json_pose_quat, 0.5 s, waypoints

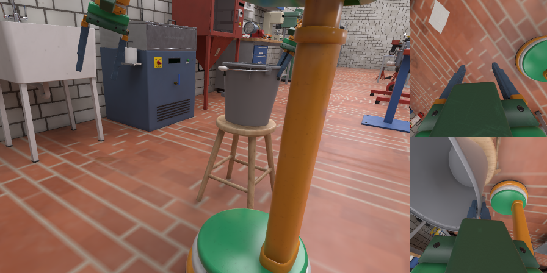R 131 -427 690, 30 27 -92, -95 19 -25, 8. L 331 272 725, 29 14 -95, -54 -80 -28, 64. Camera -214 631 796, 51 -78 -35, -83 -56 4
{"right": {"position": [0.131, -0.427, 0.690], "rotation": [0.205, -0.635, 0.745, 0.004], "gripper": 0.008}, "left": {"position": [0.331, 0.272, 0.725], "rotation": [0.110, -0.940, 0.300, -0.119], "gripper": 0.064}}

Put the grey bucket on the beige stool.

{"right": {"position": [0.130, -0.427, 0.688], "rotation": [0.202, -0.634, 0.747, -0.003], "gripper": 0.000}}
